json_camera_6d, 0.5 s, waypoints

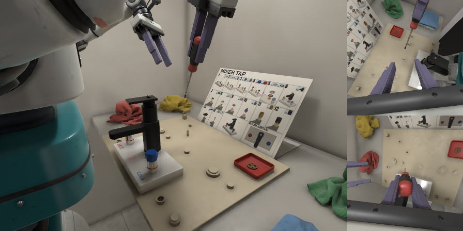R 64 -173 524, -18 74 65, 47 64 -61, 29. L -38 -196 657, 40 90 -15, -52 9 -85, 52. Base. Camera 382, -2 -93 -36
{"right": {"position": [0.064, -0.173, 0.524], "rotation": [0.865, -0.193, 0.462, 0.467, 0.644, -0.606], "gripper": 0.029}, "left": {"position": [-0.038, -0.196, 0.657], "rotation": [0.753, -0.421, -0.506, -0.520, 0.091, -0.849], "gripper": 0.052}, "base": [0.000, 0.000, 0.000]}

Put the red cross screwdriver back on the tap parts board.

{"right": {"position": [0.080, -0.124, 0.548], "rotation": [0.847, -0.209, 0.488, 0.428, 0.813, -0.395], "gripper": 0.000}, "left": {"position": [-0.003, -0.198, 0.634], "rotation": [0.554, -0.445, -0.704, -0.726, 0.156, -0.670], "gripper": 0.052}, "base": [0.000, 0.000, 0.000]}
